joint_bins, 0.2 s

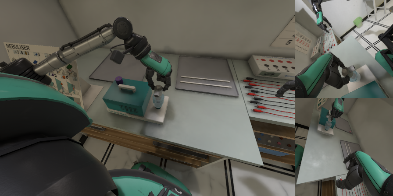R joints 66 59 -42 103 99 -82 -33, 486 -209 1018, -1 -1 -100, 33 94 -1, 40, tips 15 8 124, 15 84 125, 7 43 74, -10 41 66, -21 39 60. L joints 46 71 -33 127 100 -72 -26, 381 172 984, -2 -1 -100, -28 96 0, 14, tips 15 -26 124, 15 -66 125, 7 -45 63, -10 -43 56, -22 -42 51. Torso joints 247. Base. Head 31 46. Camera 120 42 1292, 50 36 -78, 52 -85 -6

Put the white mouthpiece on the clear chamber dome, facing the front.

128 128 128 128 128 128 128 108 128 128 128 128 128 128 128 128 128 128 128 128 128 128 128 127 127 128 126 129 128 124 1 128 128 128 128 128 128 128 128 128 128 128 128 128 128 128 128 128 128 128 128 128
